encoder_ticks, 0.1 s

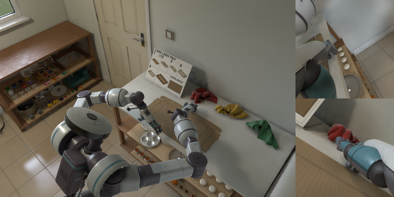R joints 113 33 -92 91 24 -58 77, 947 -66 787, 34 1 -94, 94 3 34, 0, tips 83 118 99, 33 101 130, 7 106 137. L joints 97 49 -63 118 93 -68 -27, 612 61 836, 0 -1 -100, -2 100 -1, 119, tips 22 45 130, 30 -160 131, 6 -160 131. Torso joints 307. Base. Camera -144 -809 2293, 47 53 -71, 71 -70 -6
3331,2428,1006,3081,2318,1392,2928,0,83,118,99,33,101,130,7,106,137,3153,2602,1329,3385,3102,1269,1738,119,22,45,130,30,-160,131,6,-160,131,307,0,0,2048

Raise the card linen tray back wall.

3328,2435,1008,3097,2315,1382,2932,0,84,117,99,33,101,130,7,105,138,3153,2602,1329,3385,3102,1269,1738,119,22,45,130,30,-160,130,6,-160,131,307,0,0,2048
